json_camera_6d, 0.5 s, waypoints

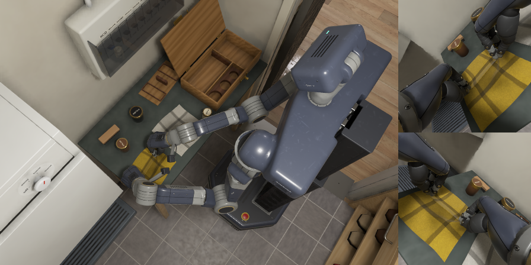R -181 90 1304, -11 52 85, -96 -27 4, 0, tips 14 44 124, 22 51 126, 5 53 125, -12 47 121, -28 49 110. L -248 190 1263, -4 35 93, 67 70 -24, 0, tips 14 -43 123, 22 -49 125, 6 -50 125, -13 -47 122, -28 -49 110. Base. Camera 2120, 3 -36 -93
{"right": {"position": [-0.181, 0.090, 1.304], "rotation": [-0.255, 0.809, -0.530, -0.961, -0.274, 0.043], "gripper": 0.000, "thumb": [0.014, 0.044, 0.124], "index": [0.022, 0.051, 0.126], "middle": [0.005, 0.053, 0.125], "ring": [-0.012, 0.047, 0.121], "little": [-0.028, 0.049, 0.110]}, "left": {"position": [-0.248, 0.190, 1.263], "rotation": [0.742, -0.616, 0.263, 0.669, 0.704, -0.239], "gripper": 0.000, "thumb": [0.014, -0.043, 0.123], "index": [0.022, -0.049, 0.125], "middle": [0.006, -0.050, 0.125], "ring": [-0.013, -0.047, 0.122], "little": [-0.028, -0.049, 0.110]}, "base": [0.000, 0.000, 0.000]}

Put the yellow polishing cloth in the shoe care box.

{"right": {"position": [-0.180, 0.084, 1.292], "rotation": [-0.256, 0.810, -0.528, -0.961, -0.274, 0.046], "gripper": 0.000, "thumb": [0.021, 0.082, 0.099], "index": [0.018, 0.025, 0.113], "middle": [0.005, 0.041, 0.119], "ring": [-0.013, 0.047, 0.121], "little": [-0.028, 0.049, 0.110]}, "left": {"position": [-0.248, 0.186, 1.249], "rotation": [0.742, -0.616, 0.265, 0.670, 0.703, -0.240], "gripper": 0.000, "thumb": [0.021, -0.079, 0.101], "index": [0.018, -0.026, 0.113], "middle": [0.005, -0.037, 0.118], "ring": [-0.013, -0.047, 0.122], "little": [-0.028, -0.050, 0.110]}, "base": [0.000, 0.000, 0.000]}
